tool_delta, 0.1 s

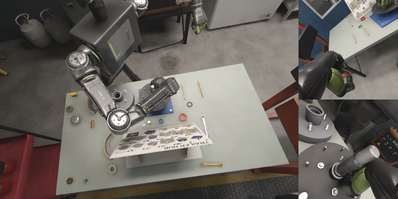R -46 840 420, -1 100 -1, -60 0 80, 0, tips 17 36 106, 21 56 106, 6 43 68, -10 40 60, -21 39 54. L 206 745 778, 1 100 0, -27 0 96, 8, tips 18 -30 106, 18 -63 108, 7 -43 74, -10 -40 66, -22 -39 60. Base. Camera 1761, -10 91 40, 99 11 0

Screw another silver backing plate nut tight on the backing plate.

R496502499500500480503t498496501i505504501m500500502r500500502l500500501 L497501501500500500499t500500500i500501500m500500500r500500500l501500499 B500500500
